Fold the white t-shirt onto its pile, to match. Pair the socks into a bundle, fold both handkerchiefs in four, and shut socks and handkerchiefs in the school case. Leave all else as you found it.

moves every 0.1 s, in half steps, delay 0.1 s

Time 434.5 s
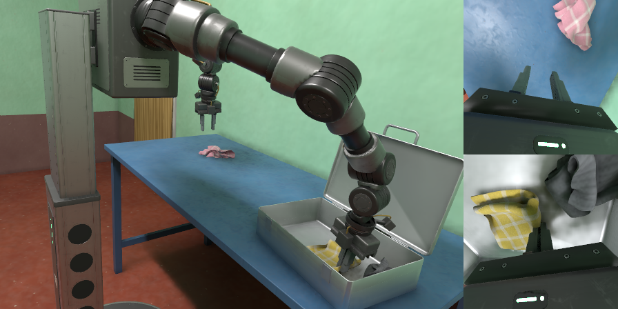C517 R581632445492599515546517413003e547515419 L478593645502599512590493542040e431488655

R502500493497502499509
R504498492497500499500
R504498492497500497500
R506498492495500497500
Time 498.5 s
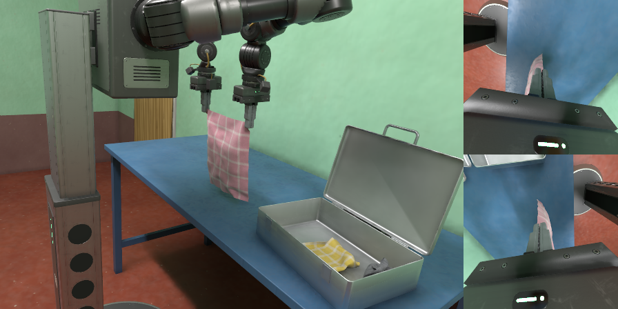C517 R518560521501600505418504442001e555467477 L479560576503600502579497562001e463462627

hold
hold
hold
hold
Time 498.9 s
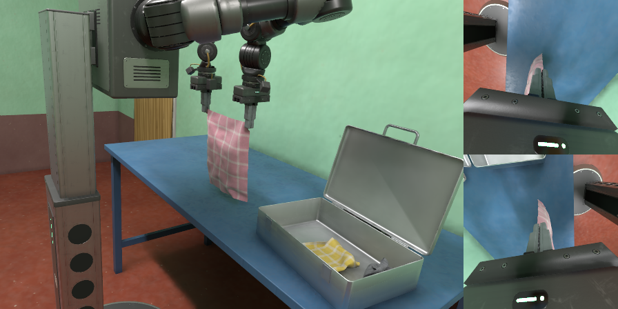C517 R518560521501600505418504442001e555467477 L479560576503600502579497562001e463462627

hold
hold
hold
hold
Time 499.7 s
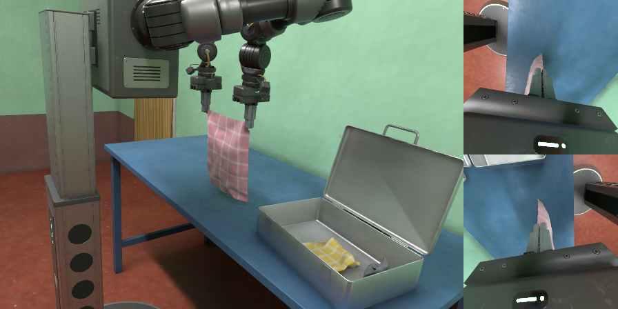C517 R518560521501600505418504442001e555467477 L479560576503600502579497562001e463462627

hold
R500500500 L500502500
R506504504498500501500 L506506504498502501500
R511510507497500503500 L511510507
R514514510 L514514510498502501500
R516512511499500503500 L516514511499502503500
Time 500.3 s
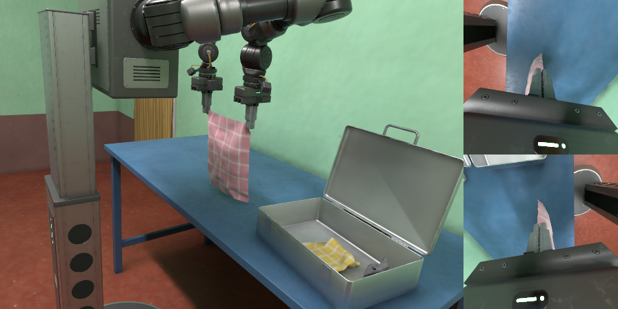C517 R519561522500600504418502442001e555469477 L480561577502600501579498561001e462465628

R519510513499500503500 L518512511497502503500
R518510511499500503500 L518510511
R519510513499500503500 L519508513498500501500
R520508515497500503500 L520508515499500503500
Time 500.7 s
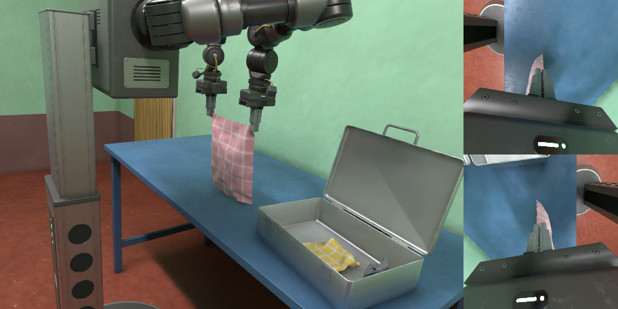C517 R523564525498600503418500442001e556471477 L484564580500600500580500560001e462467630

R522508516 L522508516
R525508517499500503500e498500507 L523508518499500503500
R525506517499500503500 L525506517497500503500
R525504517499500503500 L525506517
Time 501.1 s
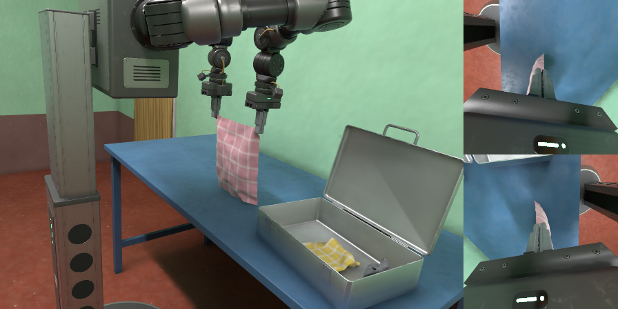C517 R528565528496600501418497443001e556472478 L489565583498600498580502560001e461469631

R525506517499500503500 L525506517499500503500e501498497
R525508519 L527506518
R527508518498500501500 L529508518
R527510518 L527510518498500501500
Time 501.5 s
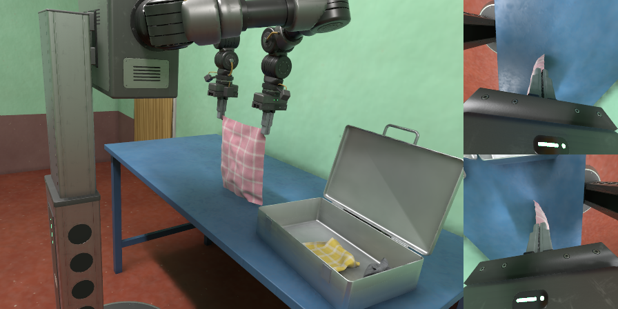C517 R533567532494600500418495442001e556473480 L495567587497600497580504560001e462470630

R525512519 L525512519
R525514519 L525514519
R525516519 L525518519
R527520518 L527520518
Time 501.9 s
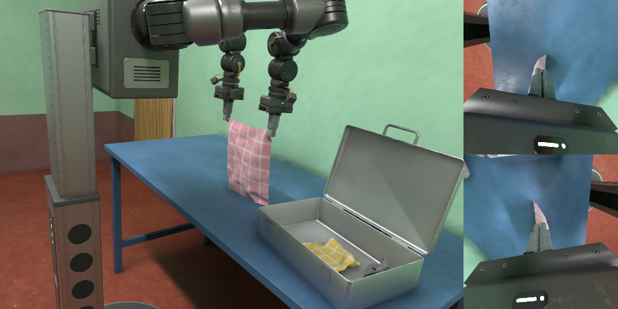C517 R538569536494600499418495443001e555475482 L500569591496600496580505560001e463472630

R527524518 L527522518
R527526518 L527526518
R527526518 L525528519
R525528519 L525528519
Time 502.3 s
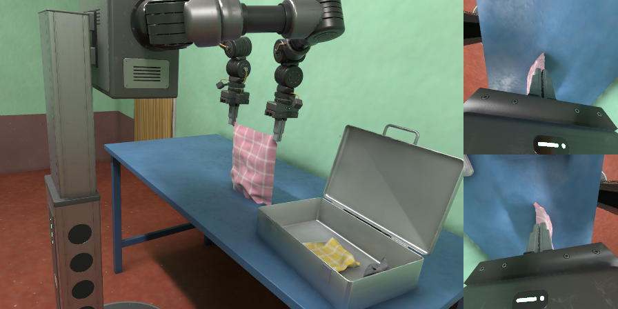C517 R544574540494600499418495442001e555479486 L506574595496600496580505560001e465476629

R525528519 L527528518
R527528518 L527528518
R527528518 L527528518
R527530518 L527530518
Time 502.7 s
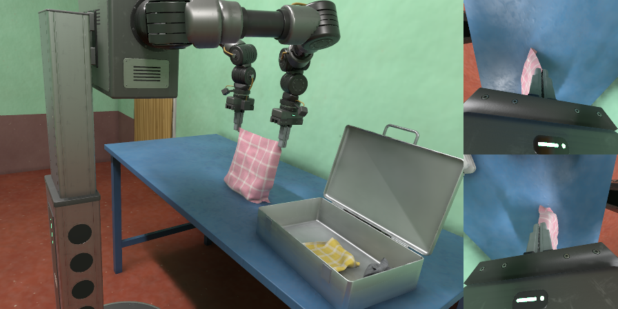C517 R551581545494600499418495443001e554484491 L512581599496600496580505560001e468482626

R527530518e493518523 L527528518
R528528520502500499500e489516525 L527528518
R527528518 L526528521
R525530519 L528530520501500497500
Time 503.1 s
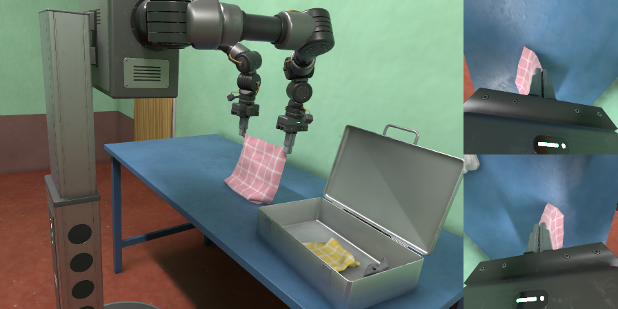C517 R556587548494600500418495443001e552487495 L517587603496600496580506560001e470486624

R527530518501500497500 L527530518
R526530521 L527530518501500497500
R528530520501500497500 L527532518
R527532518501500497500 L525532519503500497500
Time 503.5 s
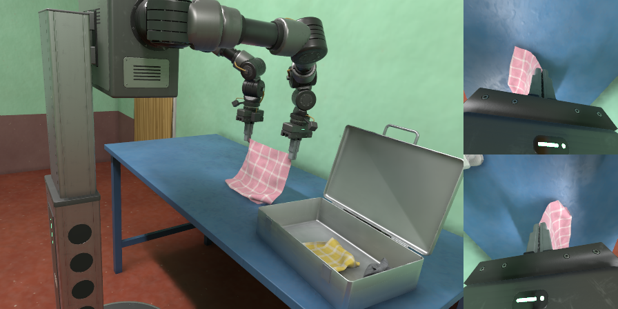C517 R562593552494600500418496443001e549493501 L523593607497600497580504560001e473492620

R527532518501500497500 L527532518
R527532518503500497500 L527532518503500497500
R525532519 L527532518
R527536518501500497500 L528534520501500497500e514552460
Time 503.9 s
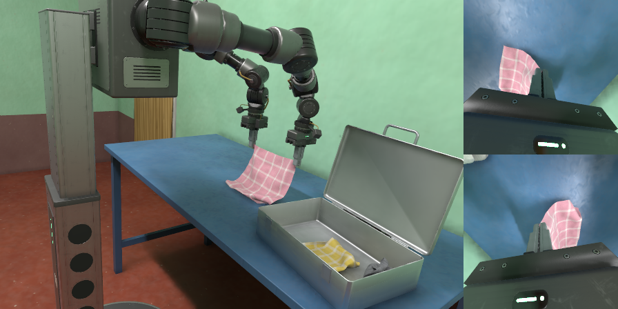C517 R568600557496600501418497442001e545500507 L529600611498600498580502560001e476499614

R528536520501500496500 L528536520503500497500e515560451
R525532519501500496500 L523534518
R515520512e467536528 L516520510
Re485518511
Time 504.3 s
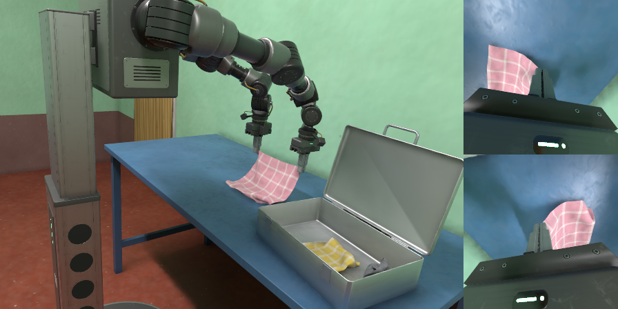C517 R574608561498600502418499442001e536511517 L535608616500600499580501560001e480512601

hold
hold
hold
hold
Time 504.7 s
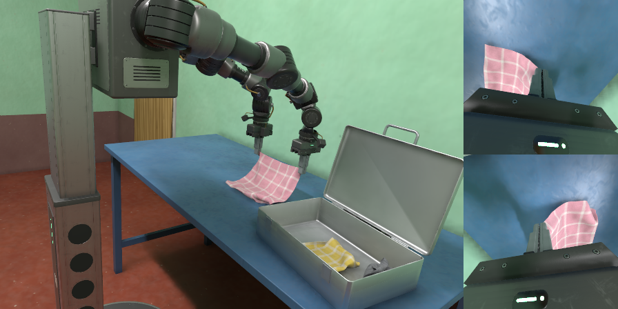C517 R574608561498600502418500442001e535512517 L535608615500600500580500560001e480512601

L499500503
hold
hold
hold
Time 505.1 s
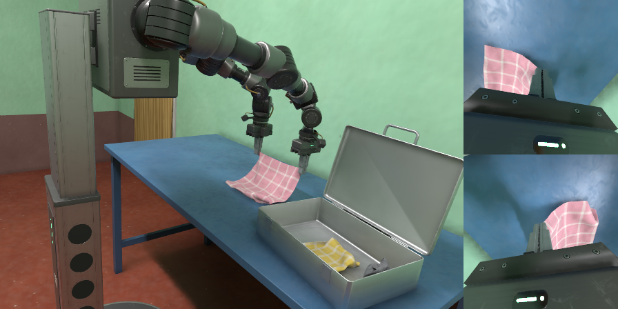C517 R574608561498600502418500442001e535512517 L535609616500600500580500560001e480512601

hold
hold
R494482496 L492482496
R488466489 L487464492
R485456488 L484456489
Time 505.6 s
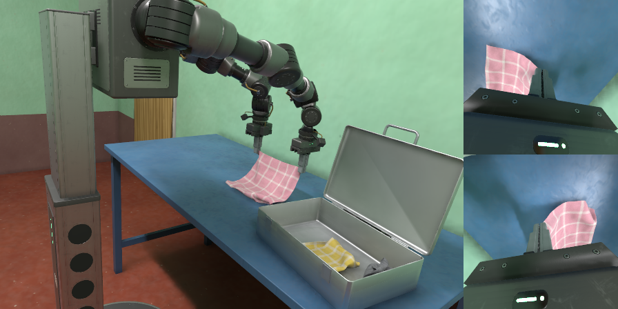C517 R573605560498600502418500443001e539507514 L534605615500600500580500560001e478507606

R482456489 L483456487
R484456489503500501500 L483456487500502500500
R484458489 L485458488
R485460488 L485460488
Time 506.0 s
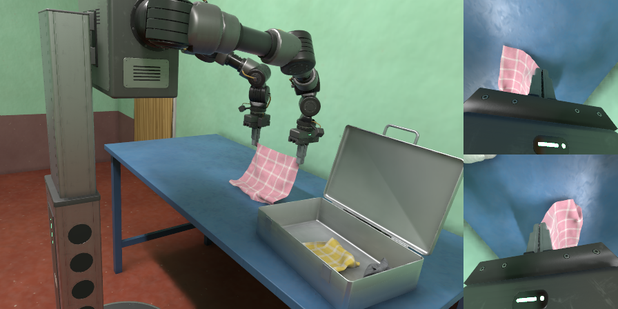C517 R570597558498600503418501443001e545501507 L531597613501600500580499560001e476500614

R485460488 L484460489
R484460489 L484460489
R484460490 L484460490
R484460489 L484460490
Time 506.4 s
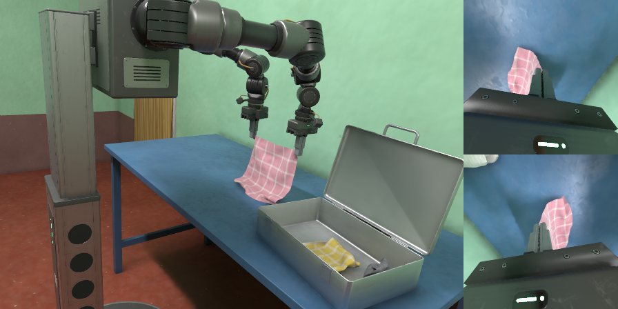C517 R566587555498600504418501443001e550492500 L528587610501600500580499560001e472492620

R484462489 L484460489
R485462488 L485462488
R484460490 L484462489
R484460489 L484462489
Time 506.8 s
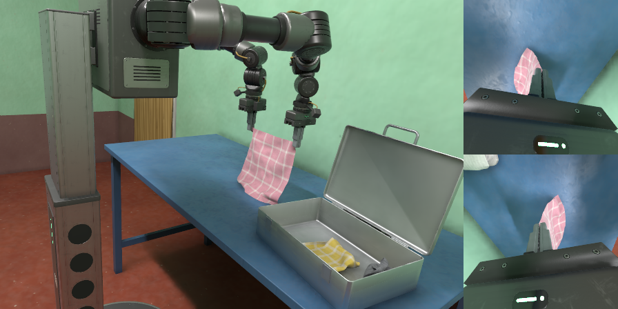C517 R563580553498600504418501443001e552488496 L525580608501600500580499560001e470488623

R484462489 L484462490
R484464489 L484462490
R484462490 L486462490e493468504
R484462490 L485464488e492460503
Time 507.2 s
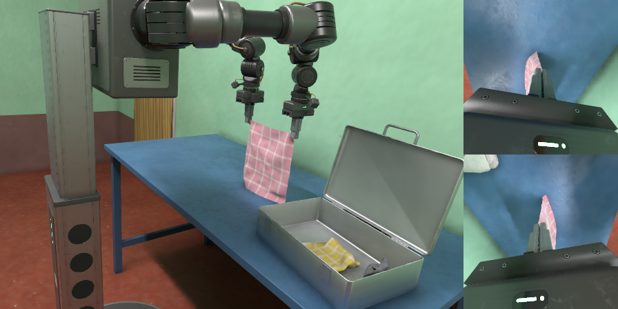C517 R560572551498600504418501443001e553483492 L521572606501600500580499560001e468482626

R485462488e501468489 L485462488e491456503
R485464488e499460490 L484462490e489462504
R484462490e495456491 L484462490e489468506
R484464490e497462491 L484464489e489470504
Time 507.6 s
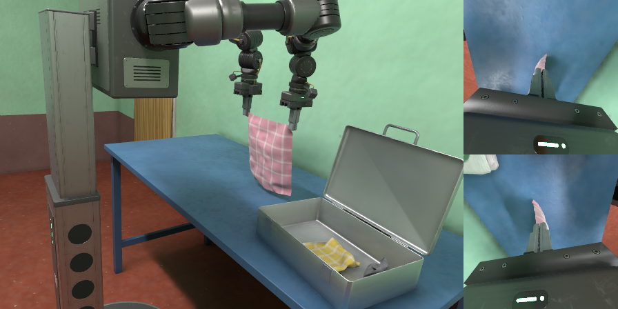C517 R556563548498600504418501443001e553473489 L518563604501600500580499560001e465472627

R486466490 L486466490e490466501
R491480492 L489480493
L497492497
R500500500
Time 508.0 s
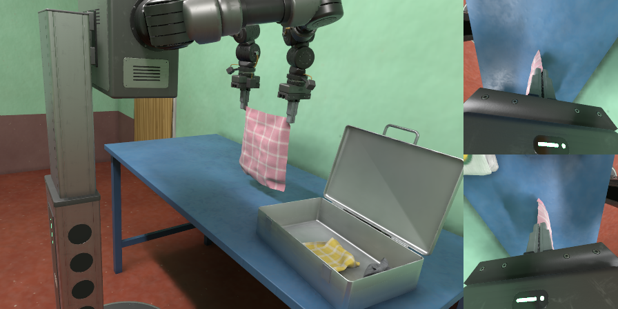C517 R554558547498600504418501443001e553469487 L516558602501600500580499560001e464468627

hold
hold
hold
hold
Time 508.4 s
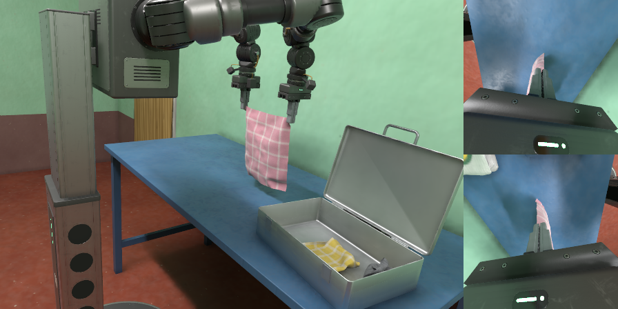C517 R555558547498600503418500443001e553469487 L516558602500600500580500560001e464468627

L499498498
hold
hold
hold
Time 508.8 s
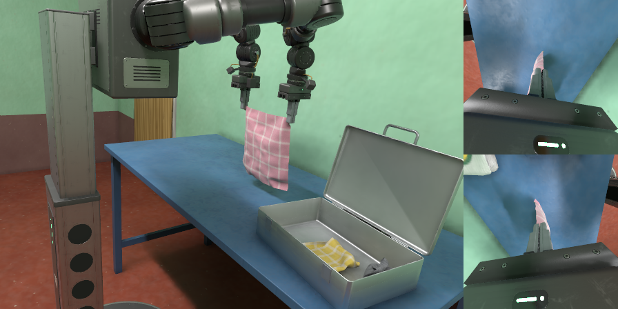C517 R555558547498600503418500443001e553469487 L516558602500600500580500560001e464467627

hold
L499500498
hold
hold
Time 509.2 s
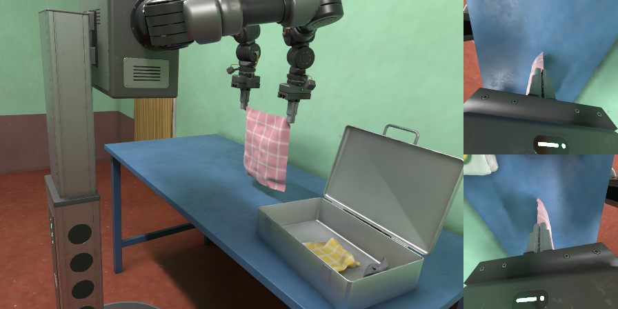C517 R554558547498600503418500443001e553469487 L516558602500600500580500560001e464468627

hold
hold
hold
hold
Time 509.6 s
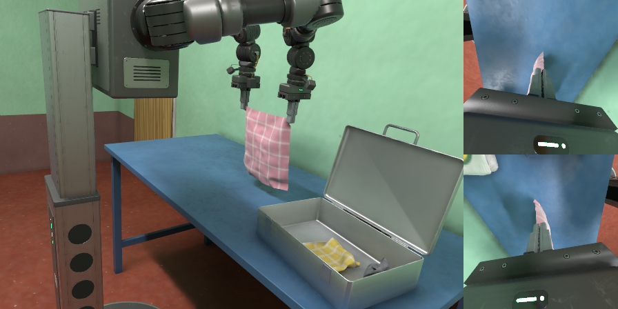C517 R555558547498600503418500443001e553469487 L516558602500600500580500560001e464468627

hold
hold
hold
hold
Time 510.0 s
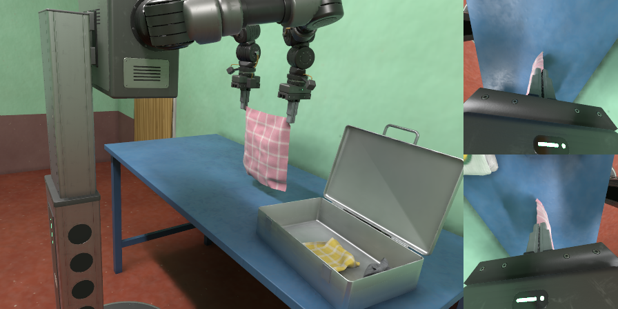C517 R555558547498600503418500443001e553469487 L516558602500600500580500560001e464468627

hold
hold
hold
hold
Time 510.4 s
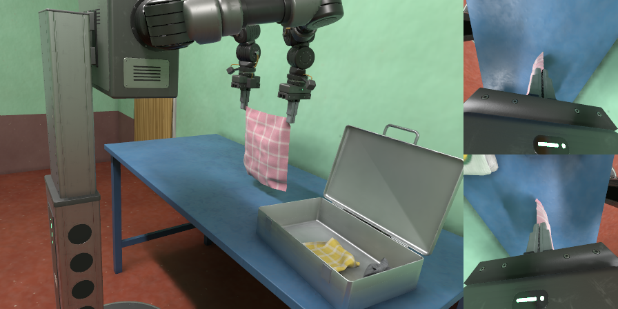C517 R555558547498600503418500443001e553469487 L516558602500600500580500560001e464468627

hold
hold
hold
R494506496 L495506497
R489512493498500501500 L489514493498500501500
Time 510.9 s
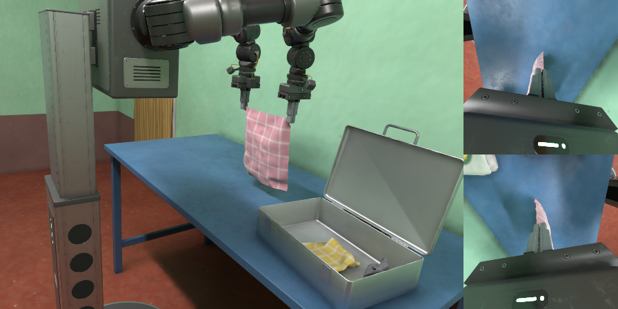C517 R554558547498600504418500443001e553469487 L516558602500600500580500560001e464468627

R487516492 L486516490
R484516490 L486516490
R484516489 L484516490
R484514489 L484514489
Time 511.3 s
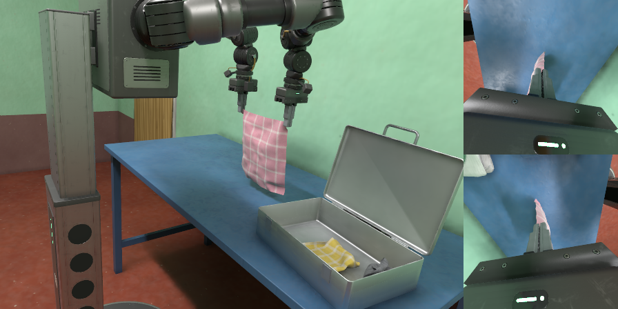C517 R551562545498600503418500443001e554472486 L513562600500600499580500560001e463470629

R481512487 L483512487
R479512486501500497500 L480512485502500499500
R479512486 L479512486
R478512484501498497500 L476512485501500497500
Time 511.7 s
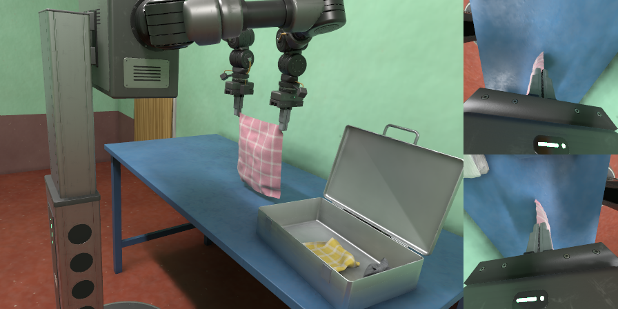C517 R547565542499600503418501443001e555474483 L509565597501600500580499560001e463472630

R475512483503498497500 L475512483503500497500
R475512483503500497500 L475512483503500497500
R475512483501500497500 L475512483501500497500
R475514483501500497500 L475514483501500497500
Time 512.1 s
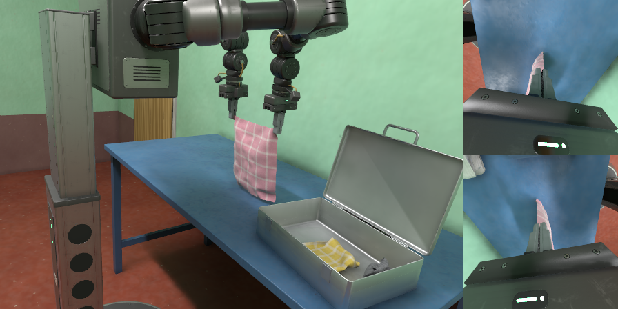C517 R542568538501600505418504442001e556476481 L503568593503600502580496560001e462474631

R475516483501500497500 L475518483501500497500
R475518483 L475520483501500497500e502506499
R477522482502500499500 L475520483
R477524482501500497500 L475522483501500497500
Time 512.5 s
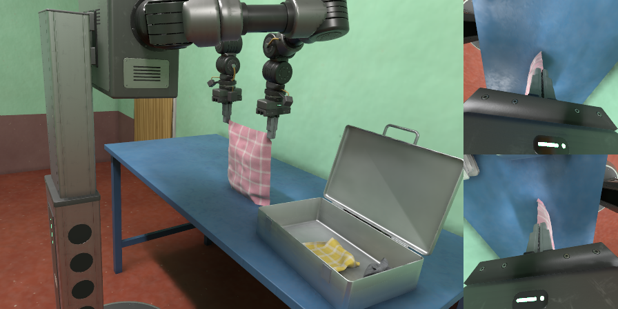C517 R537572535503600506418506443001e557479479 L498572590505600503580494560001e463476631

R475524483 L477524482
R473526483e503512501 L475526483
R475528483502500499500 L476528485502500499500
R475528483 L476528485
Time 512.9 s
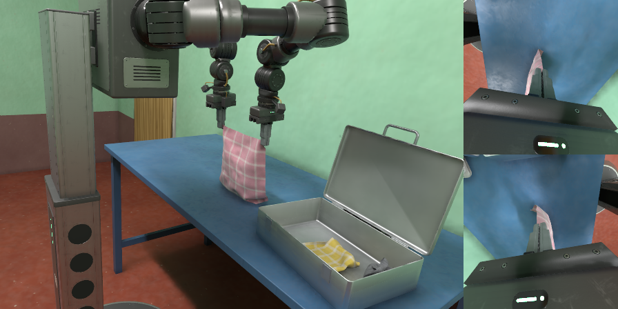C517 R532577532504600507418507443001e557481480 L494577586506600504579493560001e463479631

R477528482 L475530483
R477530482 L475528483
R476530485499500498500 L475528483
R476528485 L475528483499500498500
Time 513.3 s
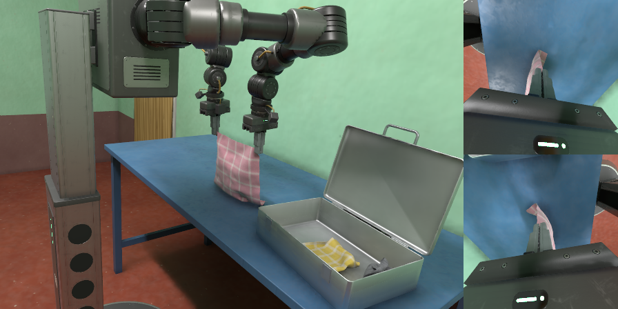C517 R527583528504600507418508443001e557486480 L489583583506600505579492560001e465484630

R475528483 L475530483
R475528483 L476528485
R475528483 L477528482
R475528483 L477528482
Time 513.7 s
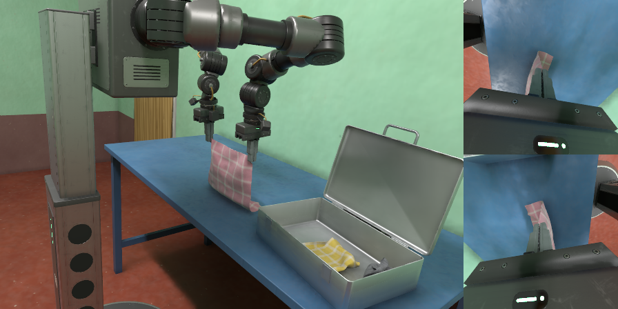C517 R522589525505600507418508443001e557492481 L484589579507600504579492560001e466490628

R476528485 L475528483
R476530485 L476528485
R478528484501500502500 L476530485
R477530482e495524504 L478530484499500503500
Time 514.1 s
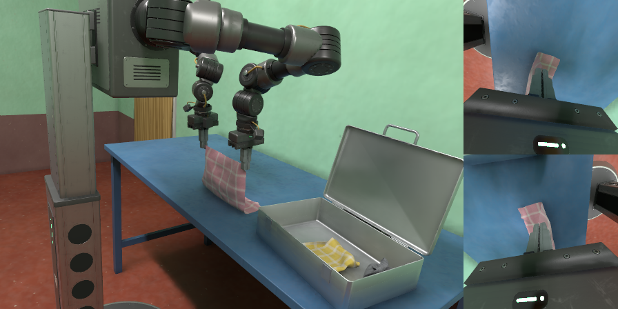C517 R517595521505600507418508443001e556498482 L479595576507600504579492560001e468497626

R477530482e496524508 L477530482e506526485
R475530483498500501500e496530506 L475530483
R476528485499500503500e494532500 L476530485
R476530485499500503500 L476530485499502503500
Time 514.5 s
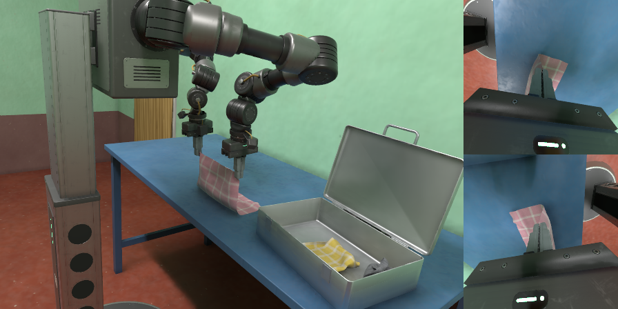C517 R512602518504600507418507443001e555504483 L474602572506600504579493560001e469503623

R478530484499500503500 L478530484
R479530486 L479528486499500503500
R486518490498500501500 L486518490
hold
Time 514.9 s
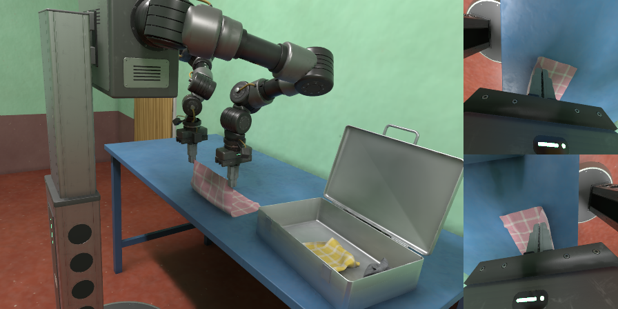C517 R507608514502600506418505443001e554511482 L469608569504600503580495560001e469510621

R500500500
hold
hold
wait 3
R508492506497500505500 L506494506497500503500
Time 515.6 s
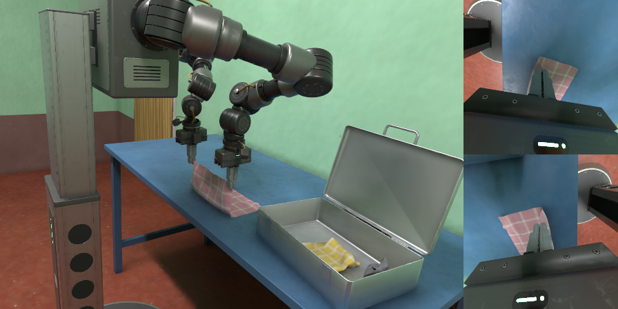C517 R507608514502600505418505443001e553512483 L469608569504600503580495560001e469511621

R516486510496500508500 L514488510494502506500
R519486513494498508500 L519486513494502508500
R519490513494498508500 L521488514494502508500
R520492515494500508500 L521490514494502508500
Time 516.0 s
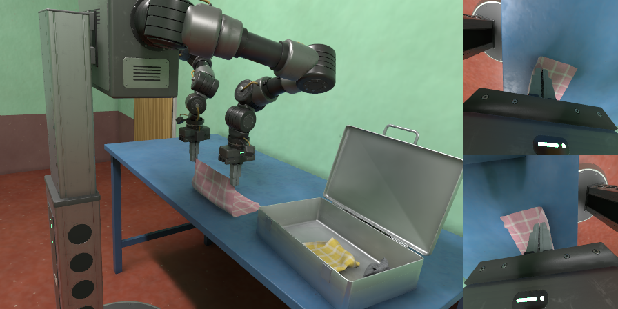C517 R510606516498600503418500442001e555509481 L471606571500600500580500560001e467508624

R519494513494500508500 L519494513492502509500
R520494515494500508500 L519496513494500508500
R520496515495500510500 L520498515494500508500
R520500515495500510500 L521500514494500508500
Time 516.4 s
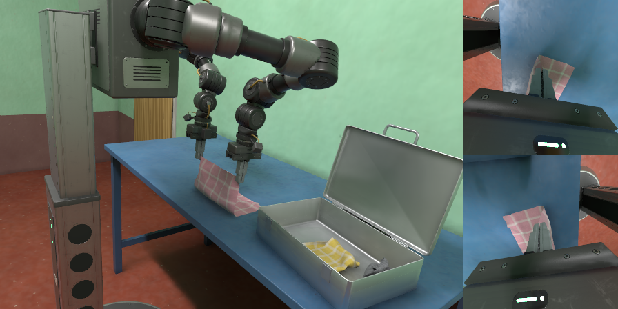C517 R514605519492600498419493442001e555506480 L476605574494600495581508559001e465506628

R521504514494500508500 L523502513492500509500
R522508516494500508500 L523506513492500509500
R522510516494500508500 L522510516494500508500
R522512516494500508500 L522512516494500508500
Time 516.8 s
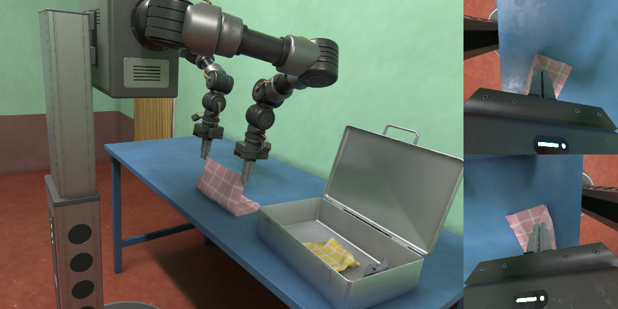C517 R519606522485599494419485443001e555506481 L480605576487599490580516558001e464505629

R522514516494500508500e494500521 L521514514494500508500
R520514515494500508500 L521516514494500508500
R520514515494500508500 L520516515494500508500
R519516513494500508500 L519516513494500508500
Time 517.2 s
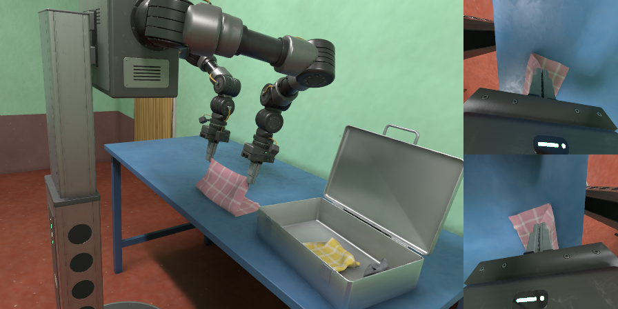C517 R523608525479597490421477444001e554506485 L485608580481597486579523557001e465507628

R518518511494500508500 L518518511494500508500
R516520511494500508500 L516520511496500508500e515508480
R516522511494500508500 L516520511496500508500
R516522511494500506500 L518522509494500506500
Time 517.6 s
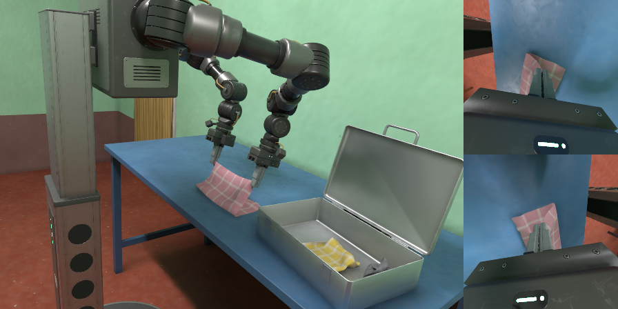C517 R527612528473595486422470445001e552509489 L489612582475595482577531556001e467509624

R516524510496500506500 L516524510494500508500
R514526510496498508500 L514526510496500508500
R512526511496498508500 L513526508496500506500
R508516506497500503500 L508516506
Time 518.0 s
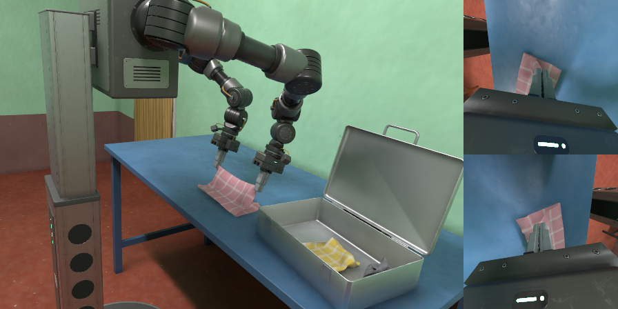C517 R531618530468593482424463446001e549513495 L493617585470593479575537555001e470513619

hold
hold
L499500498
hold
